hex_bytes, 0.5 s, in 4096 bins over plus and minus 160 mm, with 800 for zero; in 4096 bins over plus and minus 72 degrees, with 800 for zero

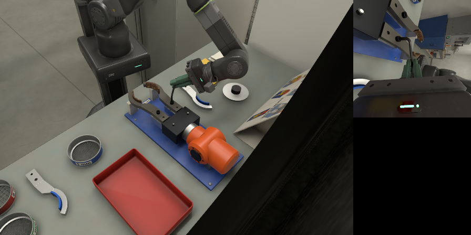R 4 605 675, -86 50 14, -49 -87 9, 5. Base. Camera 723, 1 76 65, 100 -2 0

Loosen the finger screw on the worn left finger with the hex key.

80382C8497FE89C7A7FFF800800800
